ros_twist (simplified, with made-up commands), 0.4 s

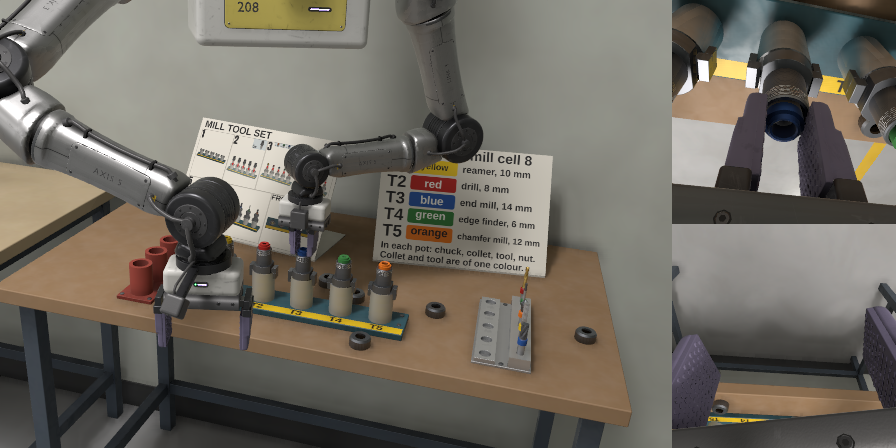R 481 -180 240, 1 0 -100, -25 -97 0, 94. L 26 65 147, 0 1 -100, 50 86 1, 24. Base. Camera 1295 -259 736, -89 27 -38, 27 96 6

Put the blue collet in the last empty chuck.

right_twist: {linear: {x: 0.000, y: 0.000, z: 0.000}, angular: {x: 0.00, y: 0.00, z: 0.00}}
right_gripper: {position: 0.094}
left_twist: {linear: {x: 0.000, y: 0.000, z: -0.006}, angular: {x: 0.00, y: 0.00, z: 0.00}}
left_gripper: {position: 0.035}
cmd_vel: {linear: {x: 0.000, y: 0.000}, angular: {z: 0.000}}
